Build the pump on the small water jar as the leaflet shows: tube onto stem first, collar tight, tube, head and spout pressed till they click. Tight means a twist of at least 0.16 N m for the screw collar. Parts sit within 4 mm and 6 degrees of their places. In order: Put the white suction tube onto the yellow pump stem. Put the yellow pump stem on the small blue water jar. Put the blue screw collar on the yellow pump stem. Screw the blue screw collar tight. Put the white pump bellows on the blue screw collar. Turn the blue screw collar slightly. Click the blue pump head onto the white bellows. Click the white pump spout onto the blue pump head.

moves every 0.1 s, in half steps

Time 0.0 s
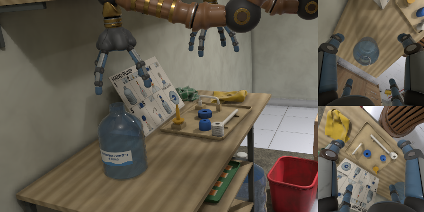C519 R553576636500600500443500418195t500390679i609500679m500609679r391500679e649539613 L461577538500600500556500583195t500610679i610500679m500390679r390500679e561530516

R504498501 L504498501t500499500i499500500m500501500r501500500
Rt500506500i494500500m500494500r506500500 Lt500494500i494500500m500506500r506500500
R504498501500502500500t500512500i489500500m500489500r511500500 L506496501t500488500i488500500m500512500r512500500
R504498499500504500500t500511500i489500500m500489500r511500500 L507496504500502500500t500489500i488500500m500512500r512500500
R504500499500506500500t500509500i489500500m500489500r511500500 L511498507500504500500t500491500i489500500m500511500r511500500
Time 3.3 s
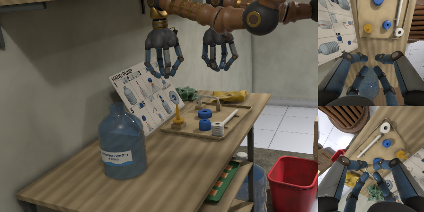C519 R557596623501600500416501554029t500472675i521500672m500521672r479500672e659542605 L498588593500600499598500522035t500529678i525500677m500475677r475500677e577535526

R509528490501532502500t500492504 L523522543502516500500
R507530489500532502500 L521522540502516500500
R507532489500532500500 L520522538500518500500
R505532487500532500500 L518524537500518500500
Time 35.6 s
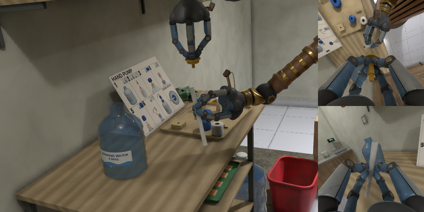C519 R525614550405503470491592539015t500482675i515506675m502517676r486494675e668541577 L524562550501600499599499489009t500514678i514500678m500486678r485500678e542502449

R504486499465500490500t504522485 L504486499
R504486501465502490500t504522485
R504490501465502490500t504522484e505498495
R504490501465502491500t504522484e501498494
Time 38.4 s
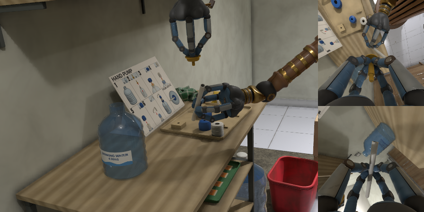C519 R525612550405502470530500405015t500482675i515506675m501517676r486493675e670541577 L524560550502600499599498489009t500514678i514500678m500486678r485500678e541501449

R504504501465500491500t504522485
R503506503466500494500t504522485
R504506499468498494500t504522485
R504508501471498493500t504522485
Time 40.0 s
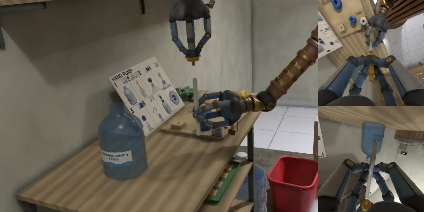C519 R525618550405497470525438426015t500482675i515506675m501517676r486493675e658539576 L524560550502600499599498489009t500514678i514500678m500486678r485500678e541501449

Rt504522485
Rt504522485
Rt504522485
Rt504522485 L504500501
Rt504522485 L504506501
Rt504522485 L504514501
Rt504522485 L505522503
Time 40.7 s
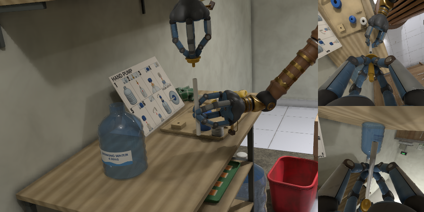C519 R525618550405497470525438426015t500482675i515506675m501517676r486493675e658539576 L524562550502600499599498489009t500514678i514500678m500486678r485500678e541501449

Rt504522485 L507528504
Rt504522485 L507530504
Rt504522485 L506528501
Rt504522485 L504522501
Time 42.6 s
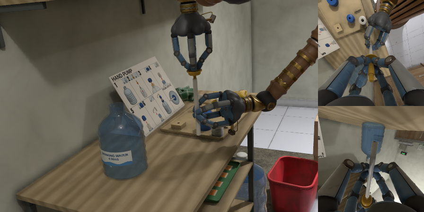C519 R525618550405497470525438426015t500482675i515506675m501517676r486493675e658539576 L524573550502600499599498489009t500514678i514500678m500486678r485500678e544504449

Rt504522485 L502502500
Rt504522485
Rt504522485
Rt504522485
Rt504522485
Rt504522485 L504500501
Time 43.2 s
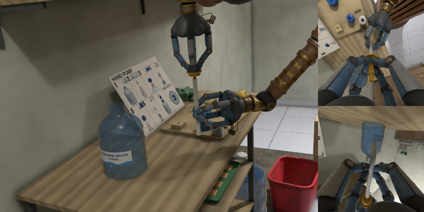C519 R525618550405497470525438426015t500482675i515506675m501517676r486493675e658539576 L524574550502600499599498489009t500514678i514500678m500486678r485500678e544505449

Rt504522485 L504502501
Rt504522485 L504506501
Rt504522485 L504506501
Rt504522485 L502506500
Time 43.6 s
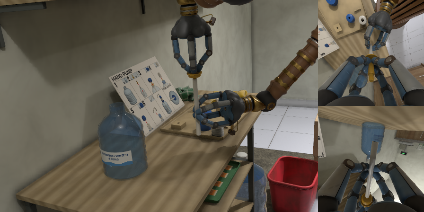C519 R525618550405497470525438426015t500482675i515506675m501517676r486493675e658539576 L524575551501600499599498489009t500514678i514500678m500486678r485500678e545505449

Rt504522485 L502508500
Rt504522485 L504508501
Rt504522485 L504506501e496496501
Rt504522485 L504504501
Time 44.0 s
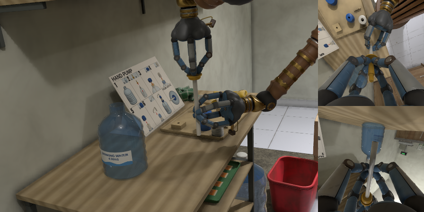C519 R525618551405497470525438426015t500482675i515506675m502517676r486493675e658539576 L524577551501600499599498489009t500514678i514500678m500486678r485500678e545505450

Rt504522485 L504506501
Rt504522485 L504508501
Rt504522485 L504508501
Rt504522485r524524483 L504508499
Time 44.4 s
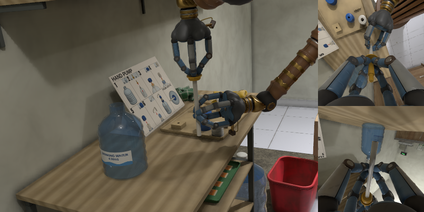C519 R525619551405498470525438426015t500482675i515506675m502516676r486493674e658539577 L524578551501600499599498489009t500514678i514500678m500486678r485500678e545505450

Rt504522485 L504508499
Rt504522485
Rt504522485
Rt504522485
Rt504522484 L504508501
Rt504523484 L504512501
Rt504523484 L504514501
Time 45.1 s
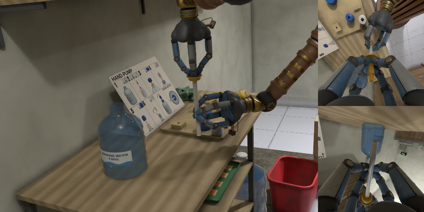C519 R525619551405498470525438426015t500481675i515505675m502516676r486492674e658539576 L524578551501600499599499489009t500514678i514500678m500486678r485500678e545505450

Rt500519489i472495480m498471480r526508481 L504514499
L504516499
L504518499
hold
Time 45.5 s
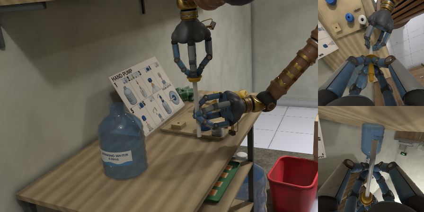C519 R525619550405498470525438426014t500481676i516505675m505514675r488490673e658539576 L524579551501600499599498489009t500514678i514500678m501486678r485500678e545505450

hold
hold
L504506501
L504500501
R502494500498500501500 L504496501
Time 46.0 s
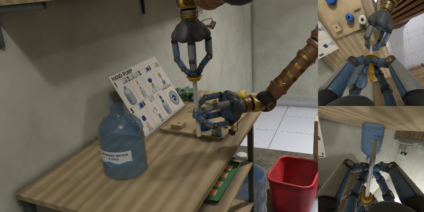C519 R525618550405497470525438426014t500481676i516506675m504514675r488490673e658539576 L524578551501600499599498489009t500514678i514500678m501486678r485500678e545505450

L504494499
L504492499
L504492499
L504492501
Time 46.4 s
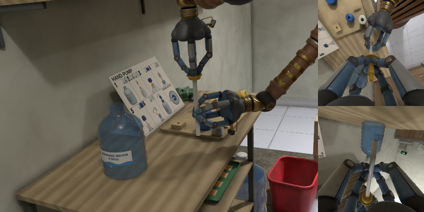C519 R524617550405496470526438426014t500482676i515507675m504515676r488491673e657539576 L524577550501600499599499489009t500514678i514500678m501486678r485499678e545505449

L504494501
hold
hold
Rt500509495i485496491m498485491r513504492 L502500500
Rt500499500i499500500m500499500r501500500 L502502500
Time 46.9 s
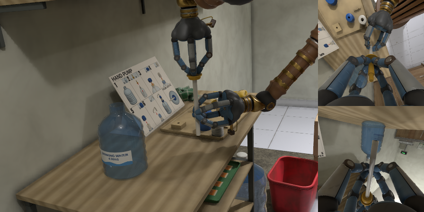C519 R524617550405496470526438426014t500482676i516507675m504515676r488491673e657539576 L524577550501600499599499489009t500514678i514500678m501486678r485499678e545505450

Ri501500500m500501500r499500500 L504502501
Rt500499500i501500500m500501500r499500500
Rt500499499i501500499m500501499r498501499
Rt500498499i502499499m500502499r498501499
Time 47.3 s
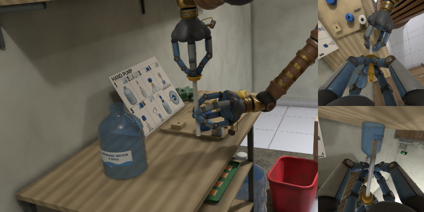C519 R524618551405497470526438426019t500480676i518507676m505518677r486490674e657539576 L524578550501600499599499489009t500514678i514500678m501486678r485500678e545505450

Rt500489501i512497501m498511501r486504502
Rt500479502i519496502m497518502r474505504
Rt500482503i520494503m496518503r475508505
Rt500491502i512496502m497513502r485506503
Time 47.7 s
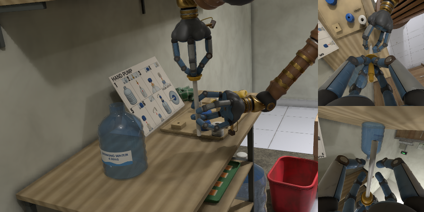C519 R524618551405497470526437426046t500465677i531504677m502530677r470495676e657539576 L524578551501600499599498489009t500514678i514500678m501486678r485500678e545505450

Rt500499501r495504502
hold
Ri501499500
R506496501 L502494500
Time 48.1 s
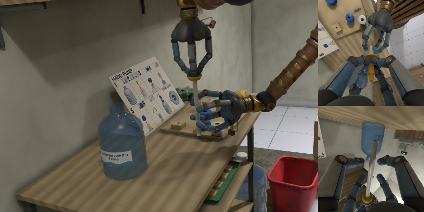C519 R525618551405497470526437426060t500460679i539500679m500539679r460500679e657539576 L524577550502600499599498489009t500514678i514500678m501486678r485500678e545505450

R508496502 L502492500
R514498501 L504488501
R518498502 L504484499
R521498505 L504480499
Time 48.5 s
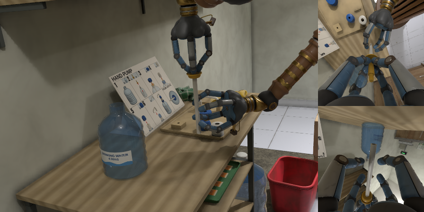C519 R527618551405497470525437426060t500460679i540500679m500539679r460500679e660540577 L524575550502600499599498489009t500514678i514500678m501486678r485500678e545505449

R525498506 L504474499
R529498507 L504468501
R531498510e530506503 L501466502
R533496516500498502500e531504501 L502464500
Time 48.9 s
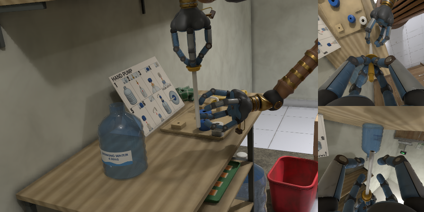C519 R533618553405497470526437426060t500460679i540500679m500539679r460500679e667541579 L524568550501600499599499489009t500514678i514500678m501486678r485500678e543503449

R536496523500494502500e531504510 L502460500
R535496525500494500500e530504511 L502460500
R533496526500494500500e527504507 L504462501e475474500
R534494529500494502500e526504504 L502460499e465456493
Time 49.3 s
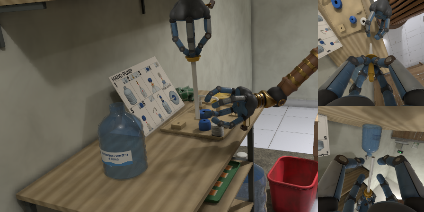C519 R540618559406497465529437428060t500460679i540500679m500539679r460500679e675542581 L524559550501600499599499489009t500514678i514500678m501486678r485500678e540500449

R537494534500494502500 L499456498501500502500e467454490
R539496534500492502500 L495452495503500505500e480466489
R539494536500492502500 L492448490503500505500e491476487
R539494536500492500500 L487448487503500505500e493476486
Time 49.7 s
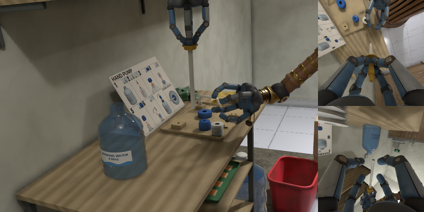C519 R547618565408497461533438429060t500460679i540500679m500539679r460500679e681543581 L522550549498600501599502489009t500514678i514500678m501486678r485500678e535492446

R539496532500492500500 L479450485501500504500e479450478
R540498530500492502500 L478452482501500504500e473434475
R542496529500492502500 L474452479503500505500e486446472
R544494529500494502500 L471456476503500505500
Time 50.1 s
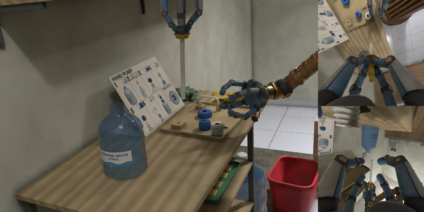C519 R557617573411497455537438431060t500460679i540500679m500539679r460500679e685542580 L515538544494600503599506489009t500514678i514500678m501486678r485500678e531480441

R543494525500494502500 L471460476503500505500
R541494524500494502500 L468462478503500505500
R541496526500494502500 L466468477503500505500
R537498525498494501500 L470478478501500504500
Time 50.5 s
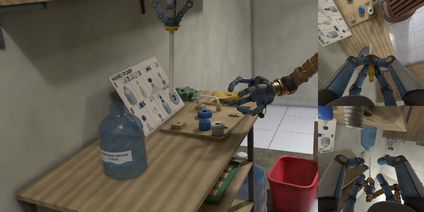C519 R566617579413497451540438432060t500460679i540500679m500539679r460500679e689542579 L507531539491599505599510489009t500514678i514500678m501486678r485500678e533476435

R533500518498494500500 L475486484501500504500
R530498513500494500500e515502516 L479492487501500504500
R528498513500496502500e524504528 L482494487501500504500
R527498515500496502500e525504533 L484496490501500504500
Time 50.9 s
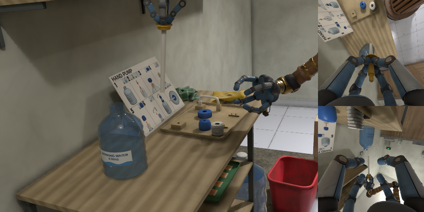C519 R572617582414497448542438434060t500460679i540500679m500539679r460500679e693542582 L502530536488599506599512489009t500514678i514500678m501486678r485500678e535474432

R529498515500496502500e525502533 L484496490
R529496515500496502500e523500532 L482496487501500502500
R531498516500496500500e523498530 L481498487
R535500519500496500500e525498533 L477498486501500504500
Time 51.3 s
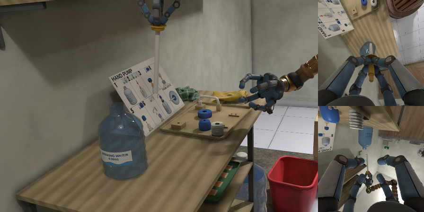C519 R579617586416497446544438435060t500460679i540500679m500539679r460500679e699542589 L497530533487599507598514489009t500514678i514500678m501486678r485500678e536473430

R537500519500496502500e523500532 L472498487
R540500520500494502500e522498530 L469498484501500504500
R544500523500494500500e522496528 L463498481
R546498523500494500500e524496527 L460498480503500503500
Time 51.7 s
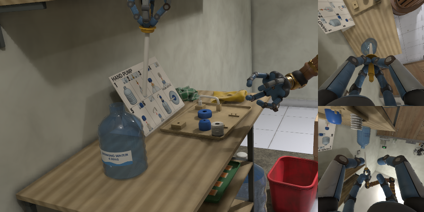C519 R588617591418497442547438437060t500460679i540500679m500539679r460500679e705541596 L488530529484598508598516489009t500514678i514500678m501486678r485500678e537472428

R547498520498494501500e524496527 L460498480503500505500
R545498517500494502500e519496523 L462498480e502490492
R541498516500494500500e515494516 L463498483501498504500e501494496
R538498513e514496512 L464498485e506514501
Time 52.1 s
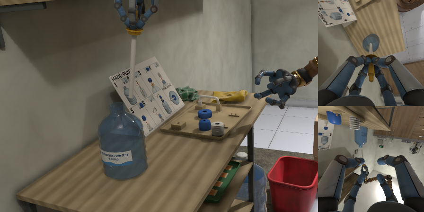C519 R597616594421497439549438439060t500460679i540500679m500539679r460500679e710540600 L480530525482598509598519490009t500514678i514500678m501486678r485499678e538470426

R535500510500496502500e512498509 L468498486501500502500e505516503
R529500509e506498508 L472496487
R523500508500498500500 L478496490501500504500
R519498505500498500500 L485496494
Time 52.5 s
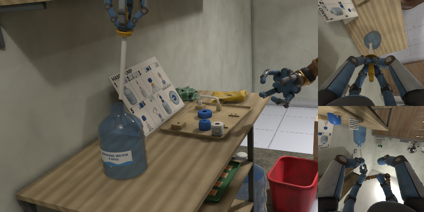C519 R603617596422497437551438440060t500460679i540500679m500539679r460500679e713539602 L472530522481598510597520490009t500514678i514500678m501486678r485499678e539472426

R517498504 L491498496
R512500503500498500500 L495498497
R507500504 L498498500
L500496500
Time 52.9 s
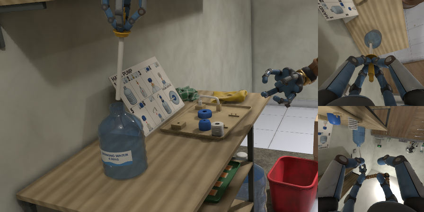C519 R605616597423497436551438441060t500460679i540500679m500539679r460500679e714539602 L470530521480597510597521490009t500514678i514500678m501486678r485499678e539472426

hold
hold
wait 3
R504502501 L506498501
hold
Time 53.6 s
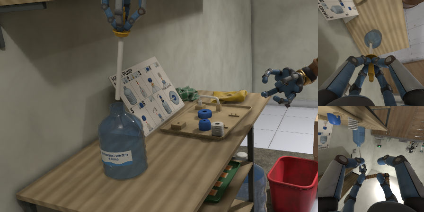C519 R605617597423497436551438441060t500460679i540500679m500539679r460500679e714539602 L470530521480597510597521490009t500514678i514500678m501486678r485499678e539472426

hold
R502498499
L504500501
L504504501
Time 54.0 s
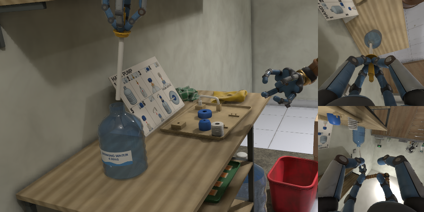C519 R605617597423497436551438441060t500460679i540500679m500539679r460500679e714539602 L470530522480597510597521490009t500514678i514500678m501486678r485499678e539472426

L502510500
L501518502
L499526504
L499532506
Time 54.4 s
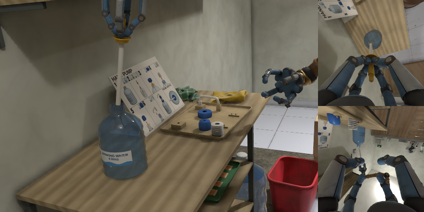C519 R605617597423497436551438441060t500460679i540500679m500539679r460500679e714539602 L469536522480598510597521490009t500514678i514500678m501486678r485499678e540475427

L497536505
L493538504e498512510
L494542507
L494542507
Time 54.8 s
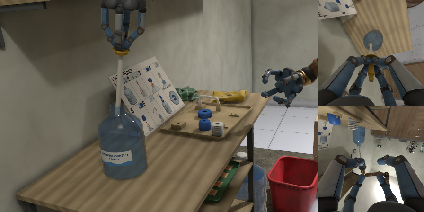C519 R605617597423497436551438441060t500460679i540500679m500539679r460500679e714539602 L467545523480598510597521490009t500514678i514500678m501486678r485499678e540478429

L492542506
L492544508
L492544508499500498500
L490542508497500495500e484508523
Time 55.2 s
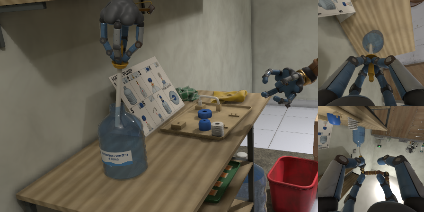C519 R605617597423497436551438441060t500460679i540500679m500539679r460500679e714539602 L465556525482598509598519490009t500514678i514500678m501486678r485499678e539483433

L487542511497500495500e481506526
L485540511497500495500e483508529
L487540509497500495500e482510531
L487540509497500495500
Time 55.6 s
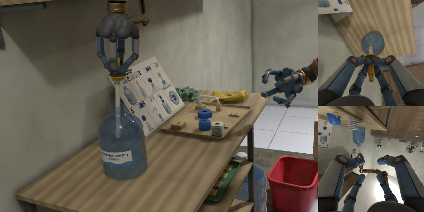C519 R605617597423497436551438441060t500460679i540500679m500539679r460500679e714539602 L461566527487599507598514489009t500514678i514500678m501486678r485499678e535485440

L487542509495500495500
L490542508495500495500
L492542506498500493500i466499475
L492542506498500493500
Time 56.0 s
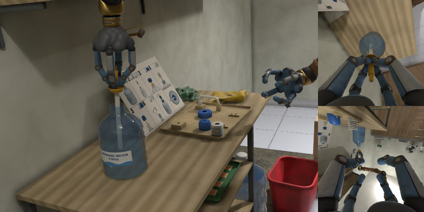C519 R605617597423497436551438441060t500460679i540500679m500539679r460500679e714539602 L458575528492600505599508489009t500514678i514500678m501486678r485499678e532488447

L495538505495500495500e482504533
L497530503495500495500e483500529
L498522501e488504524
L500518502499500498500
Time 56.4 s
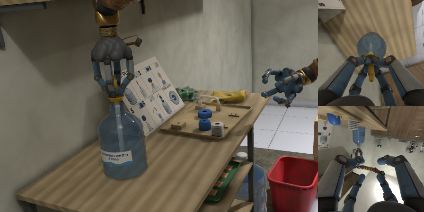C519 R605617597423497436551438441060t500460679i540500679m500539679r460500679e714539602 L457584529497600502599503489009t500514678i514500678m501486678r485499678e529489453

L502512500
L502506500
hold
hold
hold
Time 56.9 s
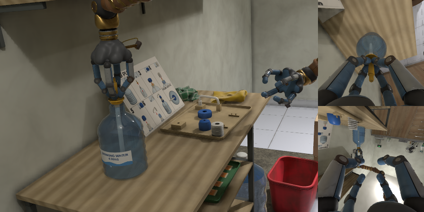C519 R605617597423497436551438441060t500460679i540500679m500539679r460500679e714539602 L456585529497600501599503489009t500514678i514500678m501486678r485499678e528490454

hold
L501502502499500498500
L501506502
L501508502499500498500
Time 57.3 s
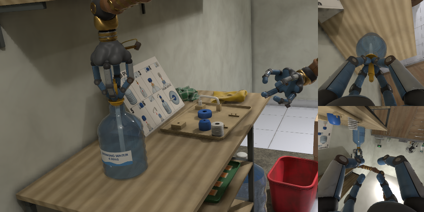C519 R605617597423497436551438441060t500460679i540500679m500539679r460500679e714539602 L456586529499600501599501489009t500514678i514500678m501486678r485499678e528490456

L500508500499500498500
L501508502499500498500
L502510500
L504508501498500500500
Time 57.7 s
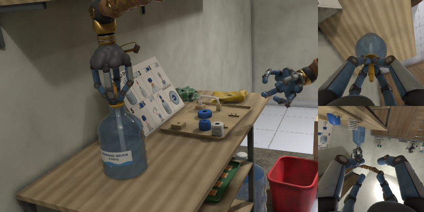C519 R605617597423497436551438441060t500460679i540500679m500539679r460500679e714539602 L456589529501600500599499489009t500514678i514500678m501486678r485499678e527491458

L504504501499500498500
hold
L502498500
hold
hold
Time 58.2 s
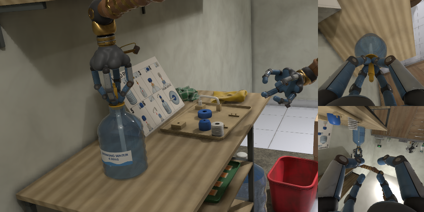C519 R605617597423497436551438441060t500460679i540500679m500539679r460500679e714539602 L456590529502600499599498489009t500514678i514500678m501486678r485499678e527491459

Lt500481488i473499482m499527481r528502481
Lt500494497i490500495m500510495r510501495
Lt500501500i501500500m500499500r499500500
Lt500501500m500499500r499500500
Lt500501499i501500499m500498499r499500499
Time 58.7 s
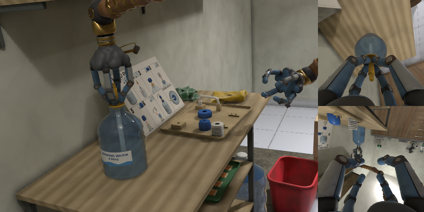C519 R605617597423497436551438441060t500460679i540500679m500539679r460500679e714539602 L456590529502600499599498489013t500517679i516500679m501484679r483500679e527491459

Lt500502499i502500499m500498499r498500499
Lt500505500i506500500m500494500r494500500
Lt500512500i513500500m499487500r487500500
Lt500513501i515500501m499485501r485500501
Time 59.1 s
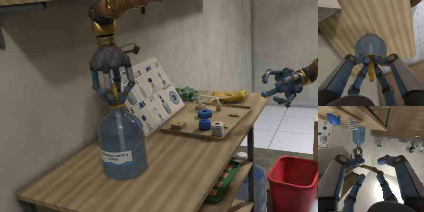C519 R605617597423497436551438441060t500460679i540500679m500539679r460500679e714539602 L456590529502600499599498489023t500522678i521500678m501479678r478500678e527491460

hold
Lm500494501r494500501
hold
hold
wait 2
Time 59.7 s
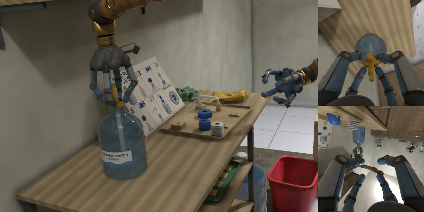C519 R605617597423497436551438441060t500460679i540500679m500539679r460500679e714539602 L456590529502600499599498489044t500532679i533500679m500468679r467500679e527491460

hold
L504496501500500502500t500505500i504500500m500495500r495500500
L504492501t500511500i510500500m500489500r490500500
L504486501503500505500t500516500i515500500m500484500r485500500
L504480499504500507500t500518500i518500500m500482500r482500500
